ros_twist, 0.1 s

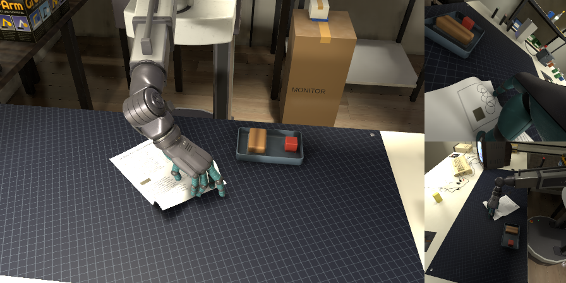R 649 175 14, 0 -2 -100, 24 97 -2, 86, tips 16 2 122, 21 87 123, 4 119 119, -14 67 122, -28 59 108. Camera 1291 281 725, -74 -8 -67, -11 99 0

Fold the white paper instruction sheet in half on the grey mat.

twist: {linear: {x: 0.000, y: -0.004, z: 0.002}, angular: {x: 0.00, y: 0.00, z: 0.00}}
gripper: {position: 0.069}
thumb: {thumb_x: 0.000, thumb_y: 0.032, thumb_z: 0.000}
index: {index_x: 0.000, index_y: 0.000, index_z: 0.000}
middle: {middle_x: 0.000, middle_y: 0.000, middle_z: 0.000}
ring: {ring_x: 0.006, ring_y: -0.041, ring_z: -0.012}
little: {little_x: 0.004, little_y: -0.012, little_z: -0.005}
